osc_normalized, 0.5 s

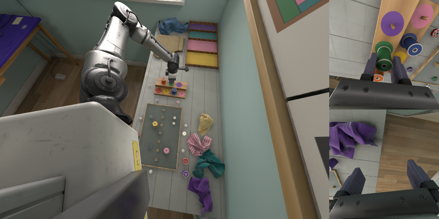R 293 -321 149, 0 0 -100, 0 -100 0, 94. L 328 559 104, 0 0 -100, -26 -97 0, 33. Head 79 69. Camera 171 55 815, 7 35 -93, 98 -20 0

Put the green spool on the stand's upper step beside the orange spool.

[0.000, 0.000, 0.000, 0.000, 0.000, 0.000, -1.00, -0.002, 0.000, -0.074, 0.000, 0.000, 0.000, -0.02, 0.000, 0.000]
